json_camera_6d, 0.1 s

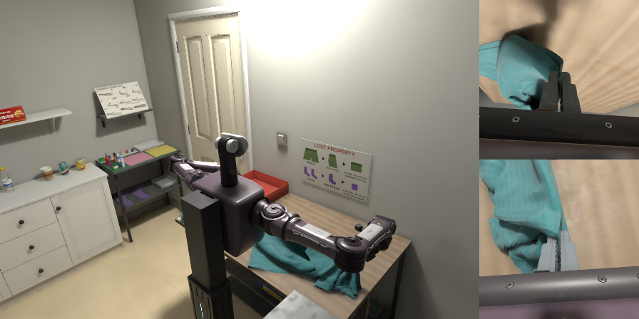R 498 438 1391, -29 58 76, 81 -28 52, 3. L 82 295 1801, 51 86 -4, 62 -34 71, 3. Base. Camera 1100, -7 -92 -39
{"right": {"position": [0.498, 0.438, 1.391], "rotation": [-0.511, -0.764, 0.394, 0.810, -0.276, 0.517], "gripper": 0.003}, "left": {"position": [0.082, 0.295, 1.801], "rotation": [-0.595, 0.387, 0.705, 0.618, -0.340, 0.709], "gripper": 0.003}, "base": [0.000, 0.000, 0.000]}

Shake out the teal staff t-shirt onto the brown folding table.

{"right": {"position": [0.500, 0.438, 1.391], "rotation": [-0.512, -0.763, 0.394, 0.810, -0.277, 0.517], "gripper": 0.000}, "left": {"position": [0.083, 0.295, 1.803], "rotation": [-0.594, 0.388, 0.705, 0.618, -0.341, 0.708], "gripper": 0.005}, "base": [0.000, 0.000, 0.000]}
